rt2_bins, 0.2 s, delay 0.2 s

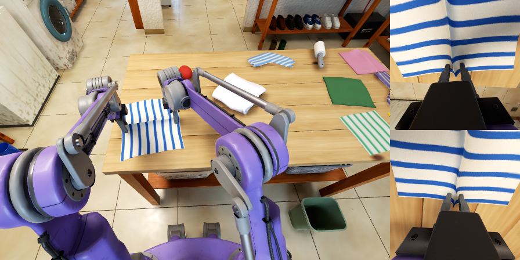R 505 62 14, 0 0 -100, 99 16 0, 18. L 471 284 14, 0 0 -100, -99 -16 0, 23. Camera 26 -4 670, 54 -2 -84, -5 -100 0

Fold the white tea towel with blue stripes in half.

0 128 128 128 127 128 128 231 128 127 129 128 128 128 232
